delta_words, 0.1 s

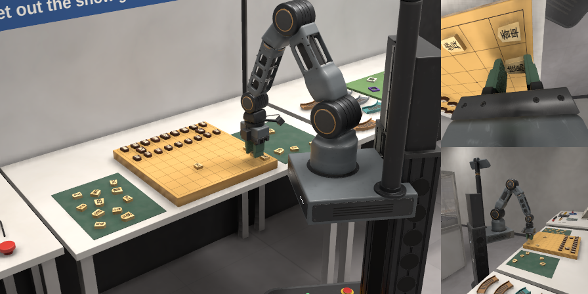R 93 892 1805, 0 100 0, 59 0 -81, 32. Base. Camera 968, -1 44 90, 100 3 0

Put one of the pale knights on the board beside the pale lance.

R left 1 down 7 near 1 tipaway 0 close 7 B500500500
